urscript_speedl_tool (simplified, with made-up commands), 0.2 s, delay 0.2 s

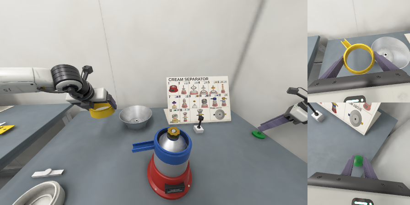R 579 365 420, -25 89 38, 84 0 55, 34. L -263 266 454, -10 74 66, 99 1 14, 114. Base. Camera 1208, 0 46 89, 100 0 0

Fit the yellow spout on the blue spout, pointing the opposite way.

right: speedl(in_tool([0.000, 0.000, 0.000, 0.00, 0.00, 0.00]), a=5)
right: rq_move(187)
left: speedl(in_tool([0.002, 0.111, -0.100, -0.46, 0.00, 0.52]), a=5)
left: rq_move(39)
set_base([0.000, 0.000, 0.00])
